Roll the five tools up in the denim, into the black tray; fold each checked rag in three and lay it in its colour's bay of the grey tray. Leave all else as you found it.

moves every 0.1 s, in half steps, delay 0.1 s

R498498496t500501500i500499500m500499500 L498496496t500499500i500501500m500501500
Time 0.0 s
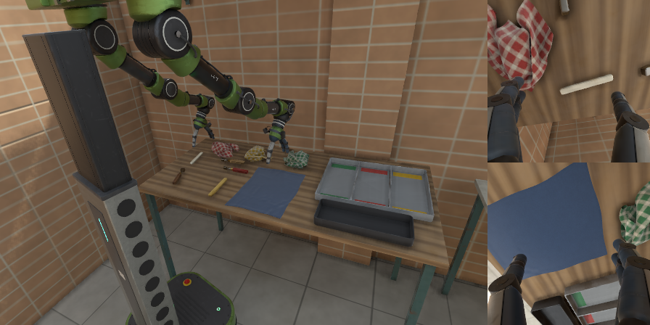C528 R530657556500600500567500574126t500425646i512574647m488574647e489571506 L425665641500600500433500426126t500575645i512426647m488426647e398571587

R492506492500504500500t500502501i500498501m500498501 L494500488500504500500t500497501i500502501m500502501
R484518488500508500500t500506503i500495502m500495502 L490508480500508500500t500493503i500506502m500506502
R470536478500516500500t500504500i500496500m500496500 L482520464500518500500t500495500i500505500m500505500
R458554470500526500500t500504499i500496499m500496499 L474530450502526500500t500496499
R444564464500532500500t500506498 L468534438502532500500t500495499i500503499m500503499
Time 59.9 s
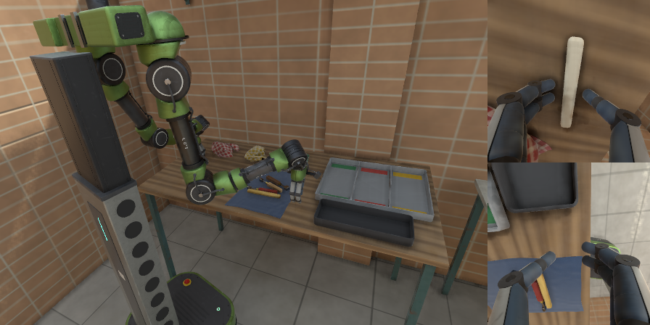C528 R542666479500600500456500410039t500471646i512528646m488527646e451629453 L412690637501600500405501532040t500529645i512472647m488472647e383622559

Lt500495500i500505500m500505500
Li500505500m500505500
Lt500495500i500505500m500505500
Lt500495500i500505500m500505500
L498500498i500505500m500505500
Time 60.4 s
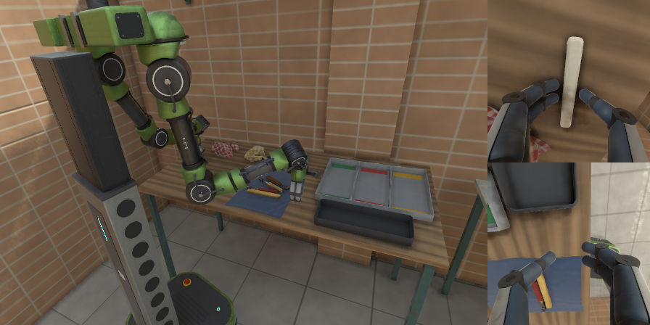C528 R542666479500600500456500410039t500471646i512528646m488527646e451629453 L412690637501600500405500532029t500524645i512478646m488478647e383622559

L500486496500504500500t500495500i500505500m500505500
L502468492500508500500t500495500i500505500m500505500
L506440482500514500500t500495500i500505500m500505500
L514424470500520500500t500495500i500505500m500505500
L528430452500528500500t500495500i500505500m500505500
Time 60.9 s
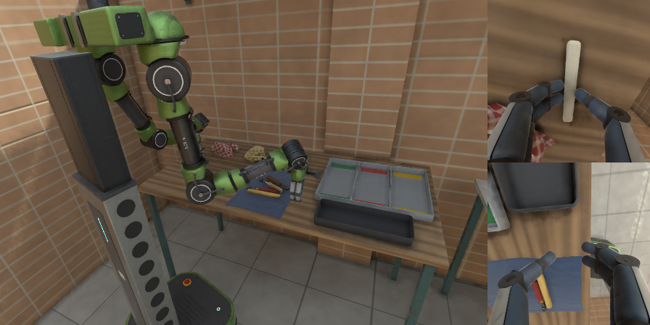C528 R542666480500600500456500410039t500471646i512528646m488527646e451629453 L413684635500600500407500536015t500517645i512485647m488485647e382622557

L542450434498532500500t500495500i500505500m500505500
L554472422498534500500t500495500i500505500m500505500
L560486418498534500500t500495500i500505500m500505500
L562494416500532500500t500495500i500505500m500505500
L564498416500532500500t500495500i500505500m500504500
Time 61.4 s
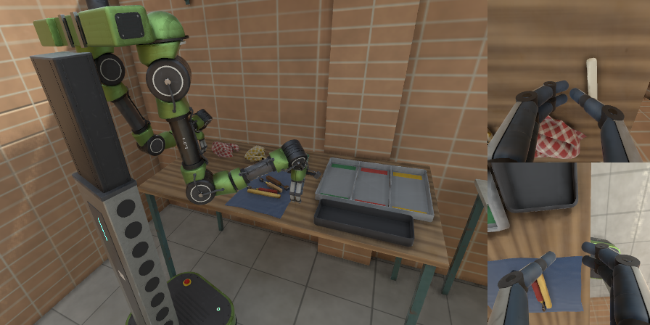C528 R542666479500600500456500410039t500471646i512528646m488527646e451629453 L423676622500600500417500556000t500509645i512492647m488492647e380625548

L564498414500532500500t500497499i500503499m500503499
L564498414500534500500t500491496i500507497m500508497
L562500412498534500500t500486493i500511495m500512495
L562500412498534498500i500511495m500511495
L564500414498532498500t500488494
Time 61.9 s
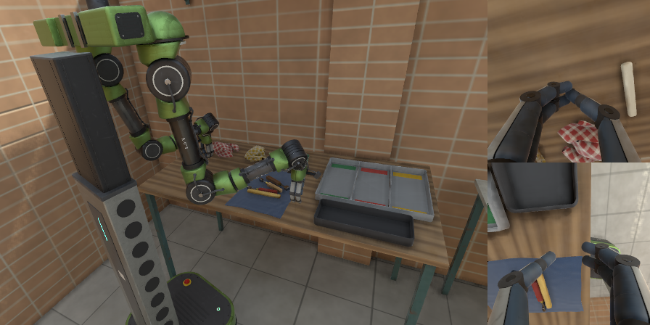C528 R542666479500600500456500410039t500471646i512528646m488527646e451629453 L437676603500600500433500575000t500503644i512497645m488498646e379627539

L562498414500532498500
L562498416500532500500m500510495
L562498416500534500500
L564498416498534500500
L564498414498534498500
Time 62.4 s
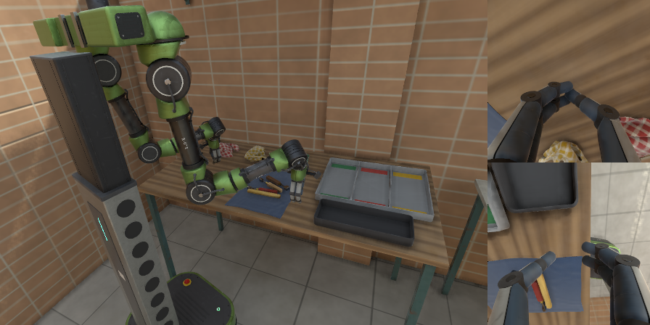C528 R542666479500600500456500410039t500471646i512528646m488527646e452629453 L449676588499600500450499587000t500503644i512497645m488498646e380628536

L564498414498532498500
L564498412498532498500
L564498412500532500500
L564496412500534500500
L562496414500534500500
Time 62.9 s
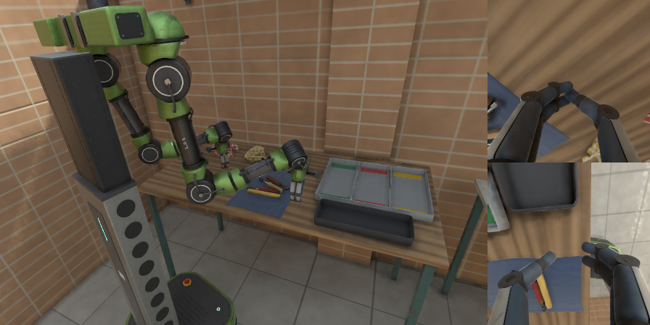C528 R542666479500600500456500410039t500471646i512528646m488527646e452629453 L462676571499600500471500596000t500503644i512497645m488498646e384627533

L562496414498534498500
L562498414498532498500
L564500414498532498500
L564498414500532500500
L562500414500534500500
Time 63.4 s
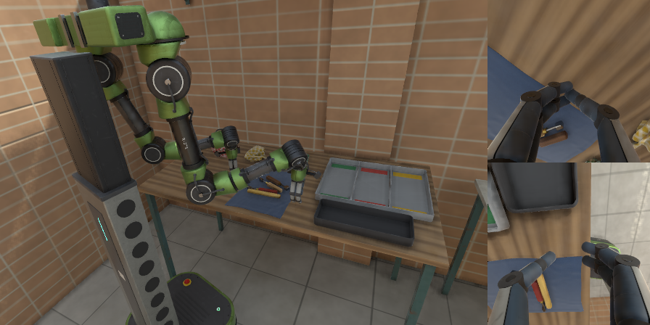C528 R542666479500600500456500410039t500471646i512528646m488527646e452629453 L477675552499600500495500600000t500503644i512497645m488498646e392625529

L562498412500534498500
L560498412498534498500
L562496414498534498500
L562496414498532500500
L562498414500532500500
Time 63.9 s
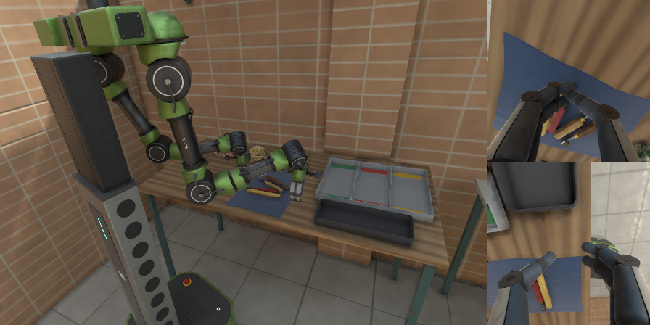C528 R542666479500600500456500410039t500471646i512528646m488527646e451629453 L488675537500600500517500599000t500503644i512497645m488498646e398622525

L562498414500532500500
L560504416500534498500
L558512420498532498500
L544530436498526498500
L528544456498518498500
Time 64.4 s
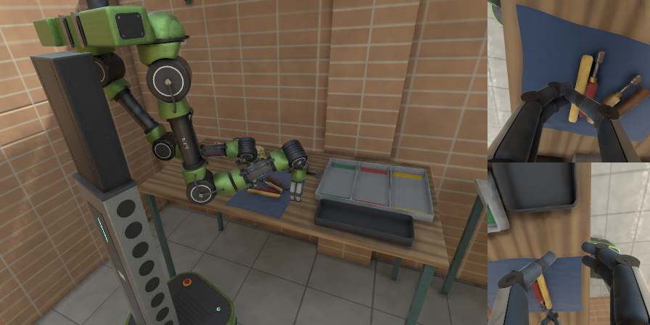C528 R543666479500600500456500410039t500471646i512528646m488527646e451629453 L501677520499600500538500593000t500503644i512497645m488498646e408617519

L514548476500512498500
L506540488
L502526494
L498512496498502500500
L498504498
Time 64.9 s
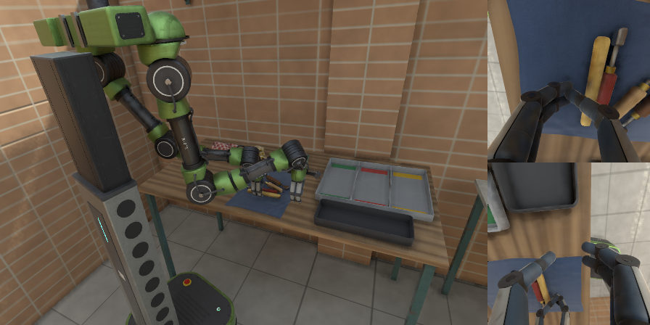C528 R542666479500600500456500410039t500471646i512528646m488527646e451629453 L504685516500600500544500590000t500503644i512497645m488498646e413614516

hold
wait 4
L496498502
hold
hold
hold
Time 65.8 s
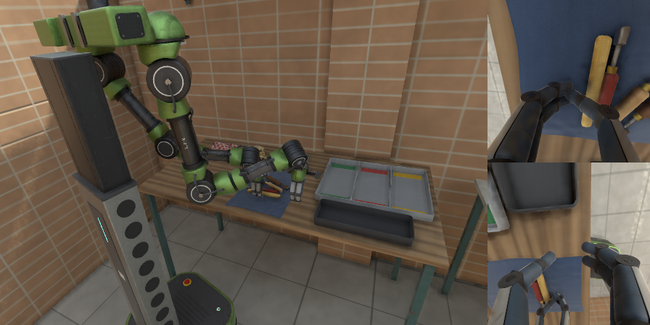C528 R542666479500600500456500410039t500471646i512528646m488527646e451629453 L504685516499600499545501589000t500503644i512497645m488498646e413614517

L500490502
L502482506498500498500t500493496i500505497m500506497
L506472514496500498500t500507500i500493500m500493500
L508466520494500498500t500507502i500494501m500494501
L512462528490500498500t500515502i500486501m500486501
L516464536488500498500t500507502i500494501m500493501
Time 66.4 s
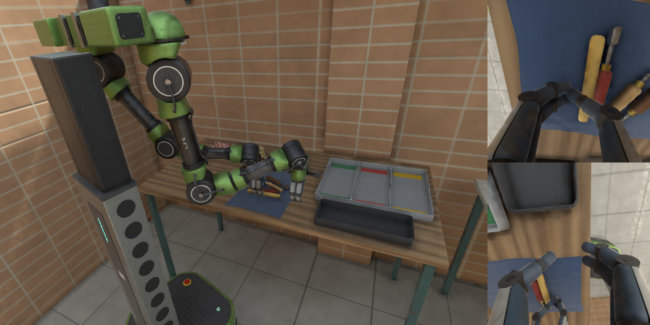C528 R542666479500600500456500410039t500471646i512528646m488527646e451629453 L505682517500600498545502589000t500507644i512494645m488494646e412615518

L520470548486500496500t500512500i500488500m500488500
L526478558486500496500t500503500i500496500m500496500
L530484568484502496500t500510500i500489500m500489500
L536488572484502496500t500504500i500496500m500496500
L536488576482502496500t500511500i500489500m500489500
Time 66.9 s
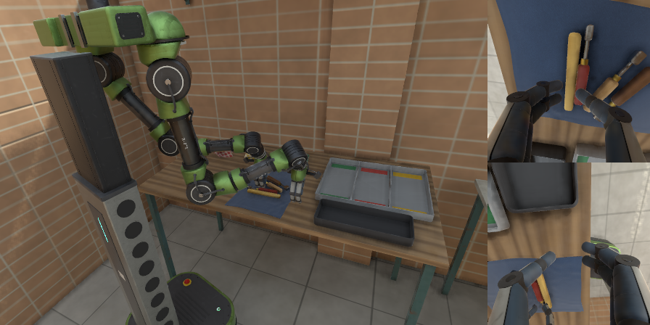C528 R542666479500600500456500410039t500471646i512528646m488527646e451629453 L510676527502599488545510589021t500520646i512482646m488482646e414614523

L536490578482502496500t500503500i500497500m500496500
L536496578482502494500t500510500i500489500m500489500
L534506576484502494500t500503500i500496500m500496500
L524526556488500496500t500511500i500489500m500489500
L514542534492500498500t500516500i500484500m500484500
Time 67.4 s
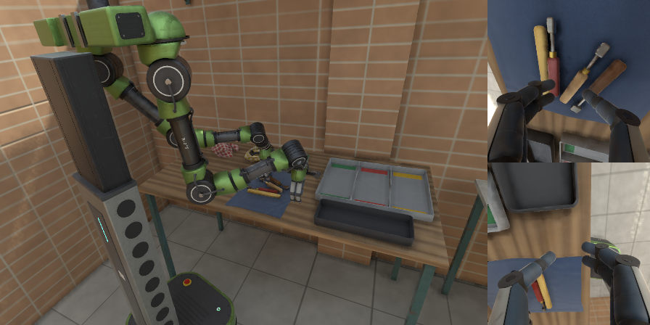C528 R543666479500600500456500410039t500471646i512528646m488527646e451629453 L518676542504597476547519586044t500531646i512470646m488470647e421609532

L504548514496500498500t500524500i500476500m500477500
L500542502t500527500i500474500m500473500
L496528500t500526500i500472500m500472500
Lt500522499i500478499m500481500
Li500486499m500488499
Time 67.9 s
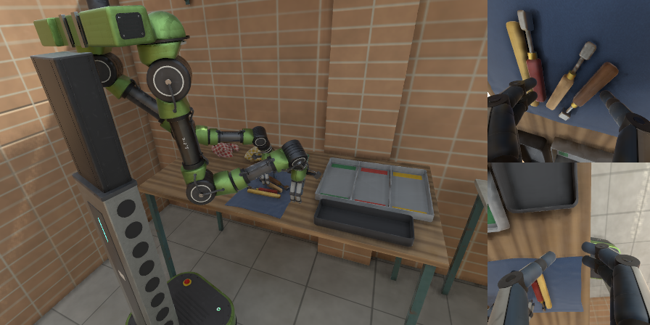C528 R543666479500600500456500410039t500471646i512528646m488527646e451629453 L520684546505596472547522585105t500562646i512440647m488439648e425605535

Lm500494499
hold
hold
L492498494
L488498490
L482498482
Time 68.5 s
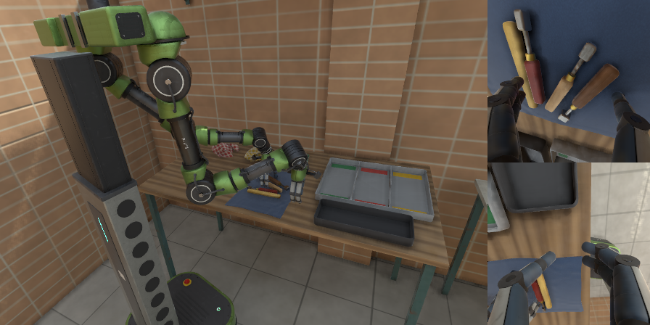C528 R542666479500600500456500410039t500471646i512528646m488527646e451629453 L520684546505596473547522585126t500575645i512426646m488426646e425605535

L476498476
L474498472
L472498470
L472498470
L470498470
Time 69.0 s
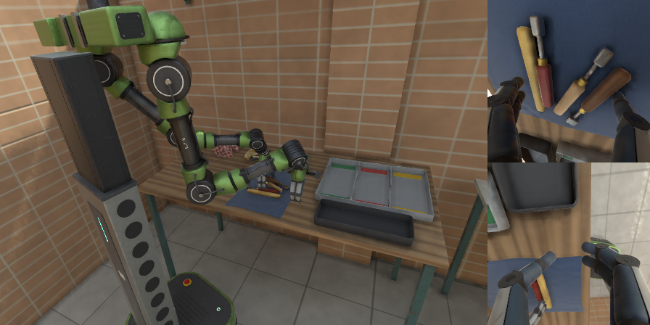C528 R542666479500600500456500410039t500471646i512528646m488527646e451629453 L516684541505596473547522586126t500575645i512426646m488426646e420610532

L470498470
L470500470
L472500472
L472500472
L476500474
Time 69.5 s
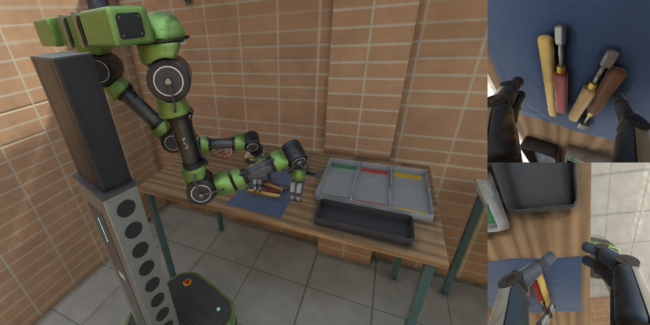C528 R542666479500600500456500410039t500471646i512528646m488527646e451629453 L511684535505596473547522586126t500576645i512426646m488426646e414614530

L478500478t500499501
L482500482
L486500486498498500500
hold
L494498496
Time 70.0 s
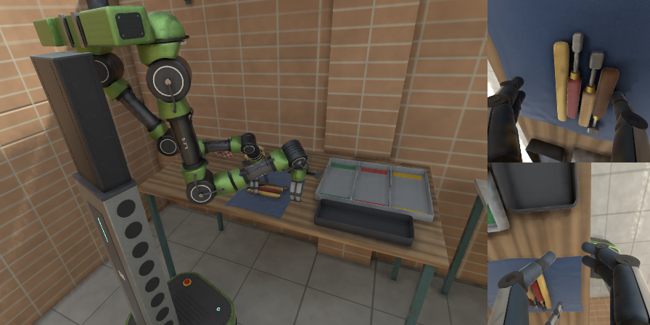C528 R542666479500600500456500410039t500471646i512528646m488527646e451629453 L507685531505596473547522586126t500576646i512426646m488426646e410617528

hold
Lt500499500
hold
hold
L498482502504500502500
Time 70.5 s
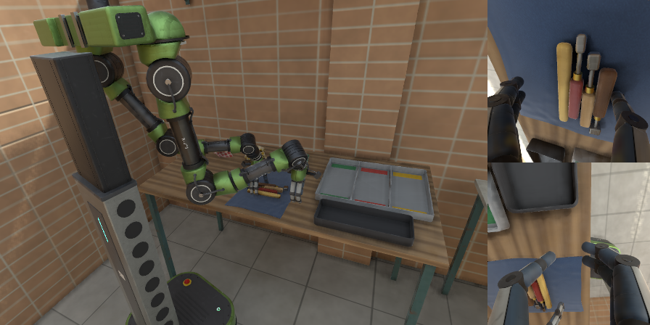C528 R543666479500600500456500410039t500471646i512528646m488527646e451629453 L507685531506596472546522586126t500575646i512426646m488426646e409617528

L496462504510496502500
L490438512516492506500
L478426524520484508500
L460436542518478510500t500501500
L446454560516470508500
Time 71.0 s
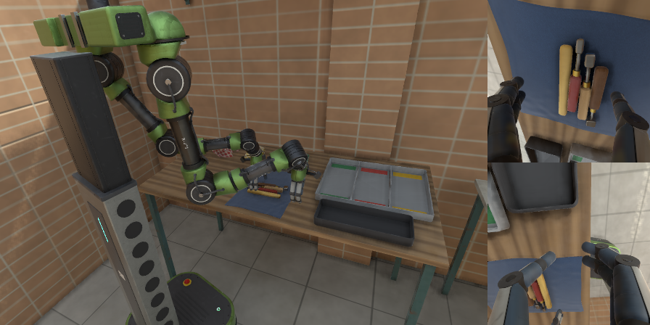C528 R543666479500600500456500410039t500471646i512528646m488527646e451629453 L506677532504598479543517589126t500574646i512426646m488426646e409617527

L434476572512466508500
L428490578510464508500
L424496580508462508500
L424498580508462506500
L424498580510462506500
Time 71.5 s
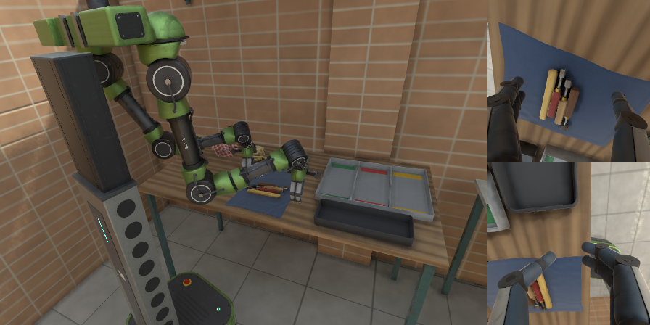C528 R542666479500600500456500410039t500471646i512528646m488527646e451629453 L494672546503599488521511597126t500576646i512426646m488426646e402621529

L426498578510462506500
L426498578510462506500
L426498578508464504500
L426498580508464504500
L428498578510464504500
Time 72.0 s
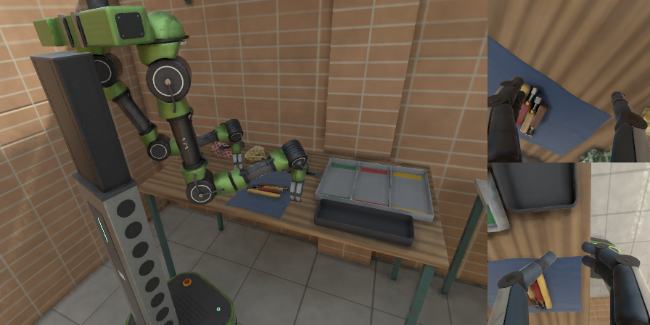C528 R542666479500600500456500410039t500471646i512528646m488527646e451629453 L479671562501600494495506600126t500576646i512426646m488426646e395624532

L438498568508468504500
L450500554508476502500
L468500534504484502500
hold
hold
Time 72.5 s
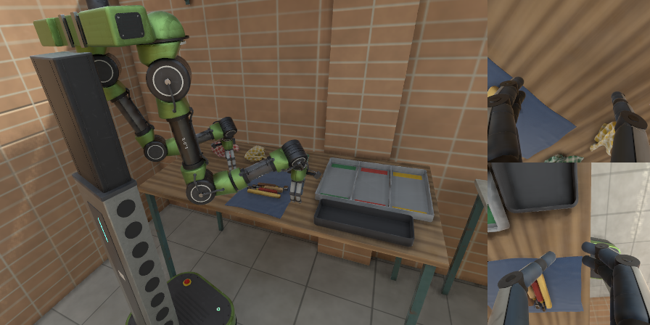C528 R542666479500600500456500410039t500471646i512528646m488527646e452629453 L468671575500600499475501597126t500576646i512426646m488426646e389625534

hold
hold
hold
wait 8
L486500512500496498500t500497501i500503501m500502501
L474502526500490498500t500493502i500506502m500506502
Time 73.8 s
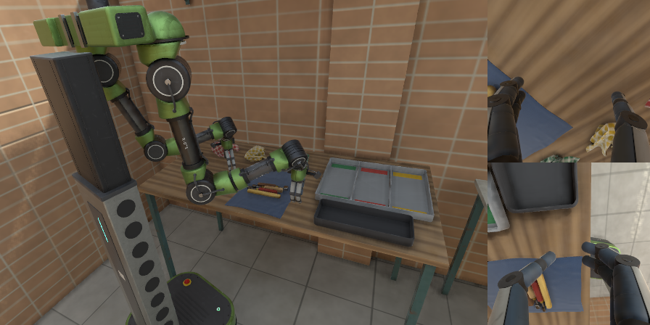C528 R542666479500600500456500410039t500471646i512528646m488527646e452629453 L467671576500600500473500596126t500575646i512426646m488426646e390625535

L456504546500480500500t500495499i500506500m500506500
L442506562500472500500t500493499i500508500m500508500
L434506572500468500500t500498500i500499500m500499500
L430506576500466500500t500495502i500504501m500504501
L428506576502466500500t500495499i500506499m500506499
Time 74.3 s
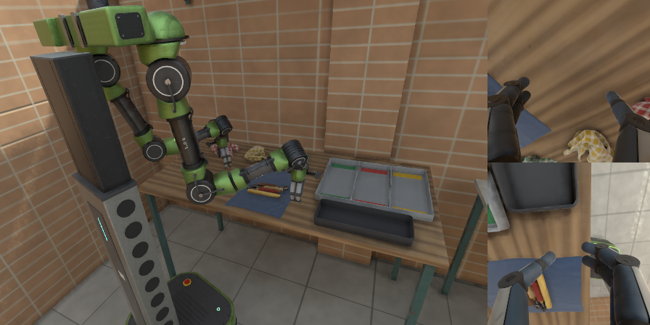C528 R542666479500600500456500410039t500471646i512528646m488527646e452629453 L458673586500600499459501591119t500568646i512432647m488432647e386626536

L428506576502466500500t500491499i500510499m500510499
L426506576502466500500t500493498i500509499m500508499
L426506576500466500500t500490499i500511499m500510499
L428506576500466500500t500489500i500512500m500511500
L428506576500466500500t500498500i500502500m500501500
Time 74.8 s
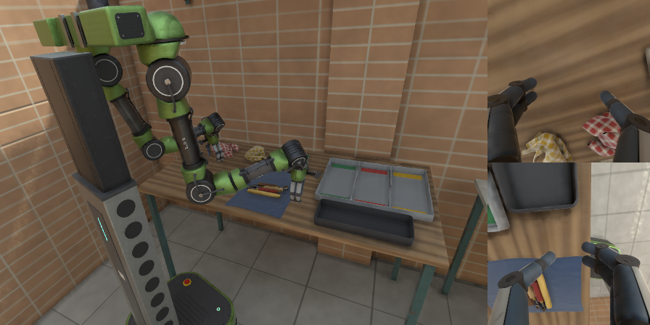C528 R542666479500600500456500410039t500471646i512528646m488527646e452629453 L443674603501600500437501577088t500554645i512449646m488448646e382626541

L430506576500466500500t500492500i500506500m500506500
L428506578500466500500i500507498m500507500
L428506578500466500500t500488493i500512492m500512495
L428504576502466500500t500488488i500513487m500512490
L428504574502466502500t500487485i500511487m500513485
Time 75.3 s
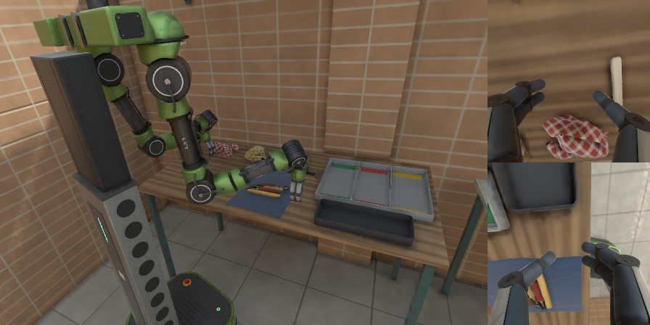C528 R542666479500600500456500410039t500471646i512528646m488527646e452629453 L430675617501600499422501562067t500543643i512460642m488458644e382626545

L428504574502466502500t500498500i500501500m500502499
L430508574500466500500t500499497i500501497m500500497
L432516572500466500500t500495496i500504497m500507496
L446530560500470500500t500490493i500510494m500510492
L460542544500476500500t500500499i500499500m500499500
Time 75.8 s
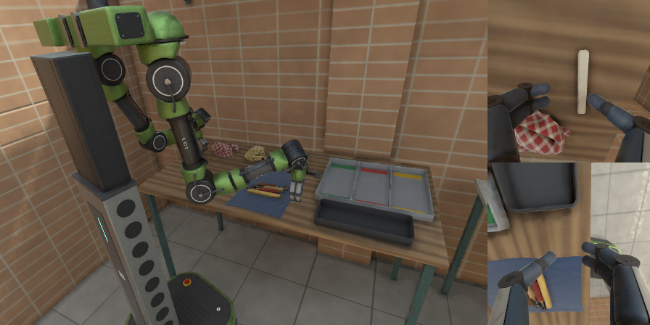C528 R542666479500600500456500410039t500471646i512528646m488527646e451629453 L417677632501600500409501542047t500533632i512469632m488469634e382624553

L476544528502484500500t500496497i500504498m500502497
L486538516502488500500t500498499i500502499m500502499
L492524508t500492496i500506497m500508496
Lt500490496i500507498m500508497
Lt500498500i500502500m500502500
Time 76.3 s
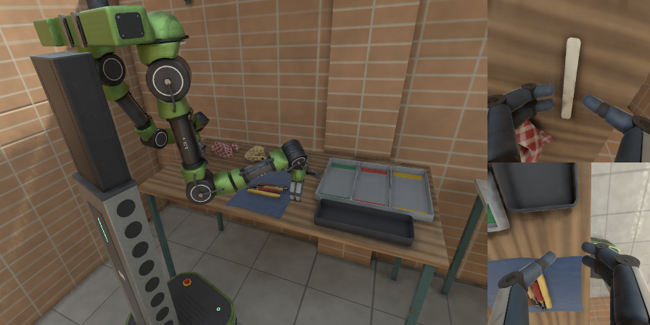C528 R542666479500600500456500410039t500471646i512528646m488527646e451629453 L413685637501600500405501533034t500526628i512475630m488475630e382622558

Lt500499500i500502500m500501500
Lt500504503i500498502m500498502
Li500499501m500499501
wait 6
L500506498
L500512500
L500524500
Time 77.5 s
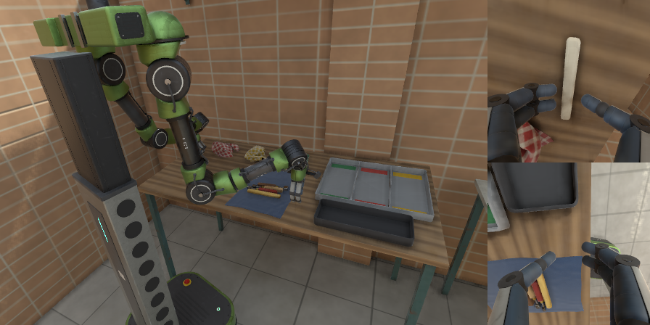C528 R542666479500600500456500410039t500471646i512528646m488527646e451629453 L412686637501600500405501532033t500526630i512476631m488476631e382622558

L500530502
L498532500498500502500
L498530500
L498524500
L498516500500498500500
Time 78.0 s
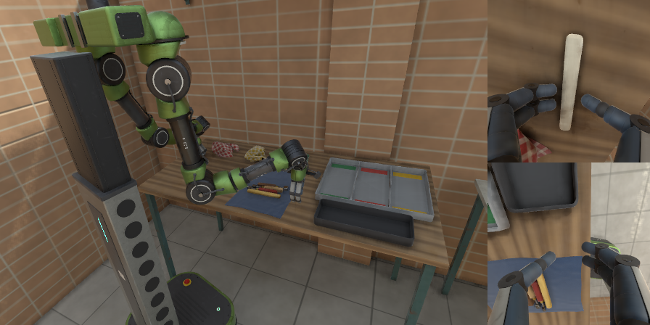C528 R542666479500600500456500410039t500471646i512528646m488527646e451629453 L413692637500600499405500533033t500526630i512476631m488476631e383621560

L498508500
L498504500
hold
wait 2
Lt500495500i500505500m500505500
hold
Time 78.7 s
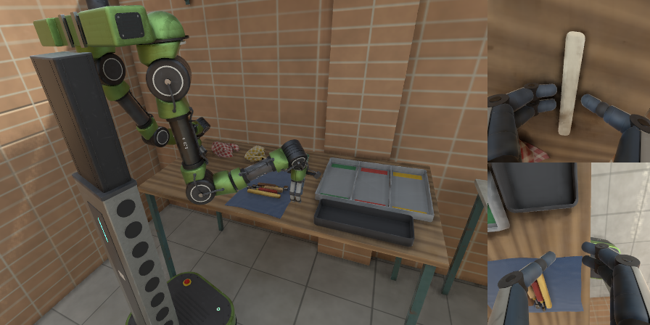C528 R542666479500600500456500410039t500471646i512528646m488527646e451629453 L413693637500600499405500532033t500526630i512476631m488476631e384621561

Lt500495500i500505500m500505500
Lt500495500i500505500m500505500
Lt500495500i500505500m500505500
Lt500495500i500505500m500505500
Lt500499500i500502500m500502500
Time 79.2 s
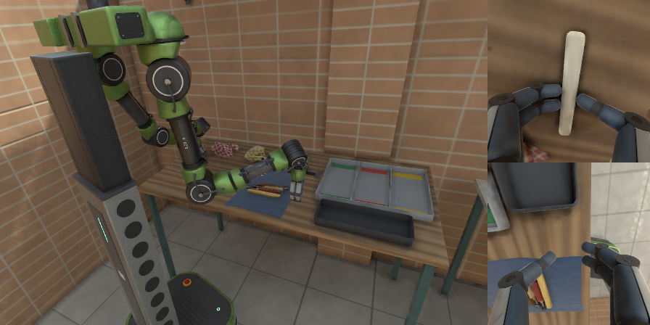C528 R542666479500600500456500410039t500471646i512528646m488527646e451629453 L413693637500600499405500532019t500518630i512483631m488483631e384621561

Lt500498499i500501499m500501499
Lt500496497i500503498m500503498
Lt500494496i500504497m500504497
Li500504498m500504498
Lm500504498
Lt500495498
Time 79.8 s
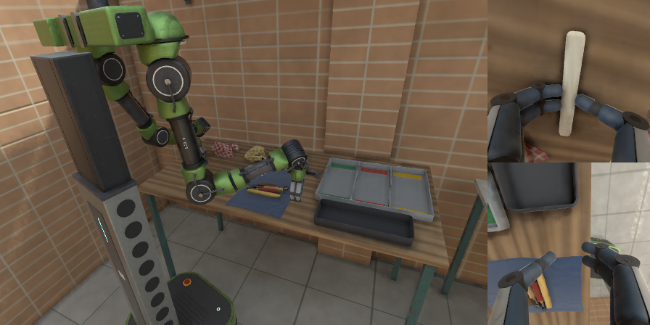C528 R542666480500600500456500410039t500471646i512528646m488527646e451629453 L413694637500600499405500532016t500517629i512484630m488484630e384621561

hold
Li500504498
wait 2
L500494498
L500490498
L498484498
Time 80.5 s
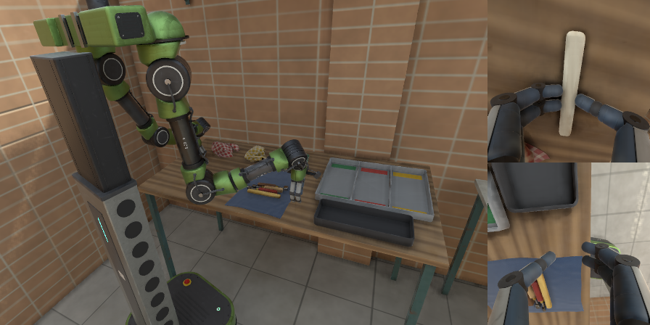C528 R542666479500600500456500410039t500471646i512528646m488527646e451629453 L413693637500600499405500532016t500517629i512484630m488484630e384621561

L498480498
L498478498
L498476498
L498476498
L498476500
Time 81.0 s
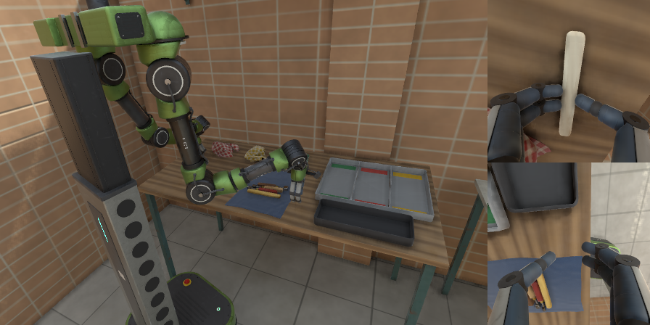C528 R542666479500600500456500410039t500471646i512528646m488527646e451629453 L413690637500600499405500532016t500517629i512484630m488484630e383621560

L498482500
hold
hold
hold
hold
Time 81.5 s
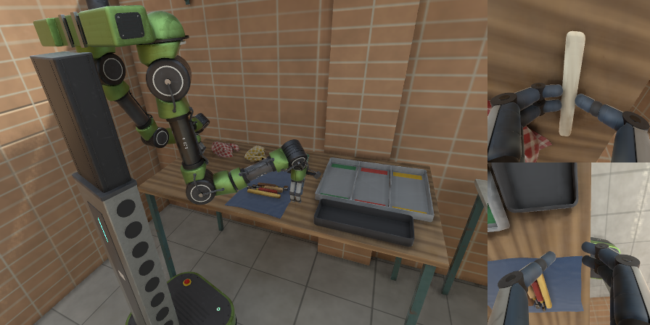C528 R542666479500600500456500410039t500471646i512528646m488527646e451629453 L412687637500600499405500532016t500517629i512484630m488484630e383621560

L504486488500506500500
L510472474502512500500
L518454454502520500500
L528446438502526500500
L540450426500530500500
L550464420500532500500
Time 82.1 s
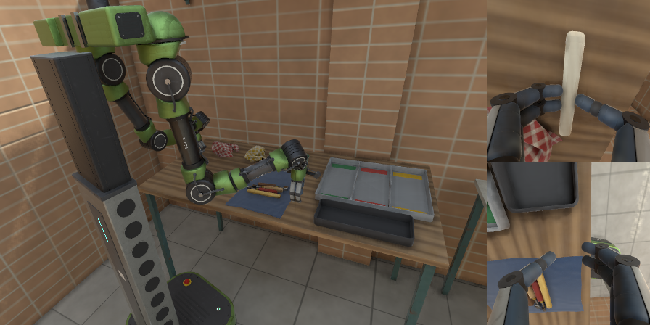C528 R542666480500600500456500410039t500471646i512528646m488527646e451629453 L415681632500600500408500540016t500517629i512484630m488484630e381624554

L558480416500534500500
L564492416500534500500
L566498416500536500500
L566500414498534500500
L564500414498534498500
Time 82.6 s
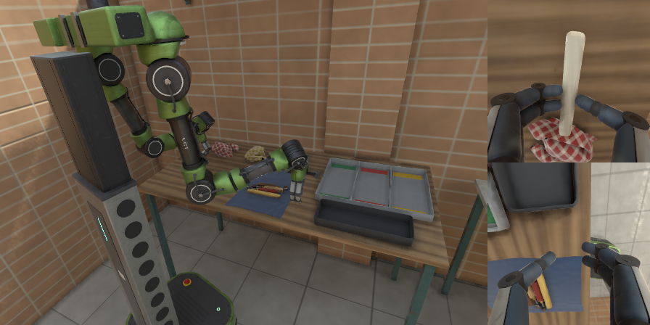C528 R542666479500600500456500410039t500471646i512528646m488527646e451629453 L427677616500600501420499560016t500517629i512484630m488484630e380626544

L564500412498534498500
L566500412500534498500
L566500412500536500500
L566502414500536500500
L568500414498534500500
